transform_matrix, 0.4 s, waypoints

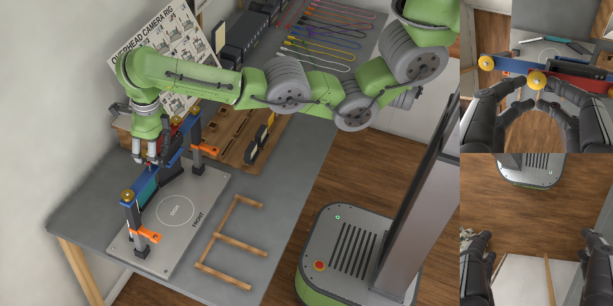R 84 -368 70, 0 0 -100, 98 17 0, 126, tips 18 -74 147, 18 74 147, -18 74 147, -18 -74 147. L 558 502 326, 0 0 -100, 15 -99 0, 28, tips 19 22 147, 18 -22 147, -18 -9 142, -18 8 142. Base. Camera 83 1096 1133, 29 -61 -73, -90 -43 0
right matrix: -0.173 0.985 -0.004 0.084 0.985 0.173 0.000 -0.368 0.000 -0.005 -1.000 0.070; gripper: 0.126; thumb: 0.018 -0.074 0.147; index: 0.018 0.074 0.147; middle: -0.018 0.074 0.147; ring: -0.018 -0.074 0.147
left matrix: 0.989 0.145 0.003 0.558 0.145 -0.989 0.000 0.502 0.003 0.001 -1.000 0.326; gripper: 0.028; thumb: 0.019 0.022 0.147; index: 0.018 -0.022 0.147; middle: -0.018 -0.009 0.142; ring: -0.018 0.008 0.142
base: 0.000 0.000 0.000

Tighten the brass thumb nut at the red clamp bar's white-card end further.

right matrix: -0.174 0.985 -0.004 0.084 0.985 0.174 -0.001 -0.368 0.000 -0.004 -1.000 0.070
left matrix: 0.807 0.591 0.002 0.562 0.591 -0.807 -0.001 0.493 0.001 0.002 -1.000 0.325; gripper: 0.045; thumb: 0.019 0.031 0.146; index: 0.018 -0.031 0.146; middle: -0.018 -0.029 0.146; ring: -0.018 0.029 0.146
